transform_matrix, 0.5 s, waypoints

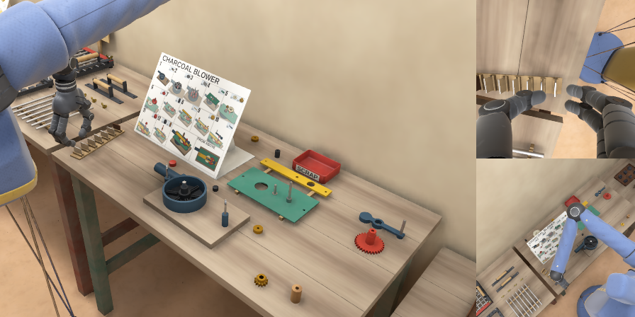R 400 227 73, 0 0 -100, -94 -33 0, 34, tips 0 -28 169, 15 28 170, -15 28 170. Base. Camera -59 -1086 889, 55 62 -56, 76 -65 4
matrix: 0.327 -0.945 -0.001 0.400 -0.945 -0.327 0.004 0.227 -0.004 0.000 -1.000 0.073; gripper: 0.034; thumb: 0.000 -0.028 0.169; index: 0.015 0.028 0.170; middle: -0.015 0.028 0.170
base: 0.000 0.000 0.000

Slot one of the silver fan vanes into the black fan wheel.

gripper: 0.152; thumb: 0.000 -0.092 0.176; index: 0.015 0.091 0.178; middle: -0.015 0.090 0.178
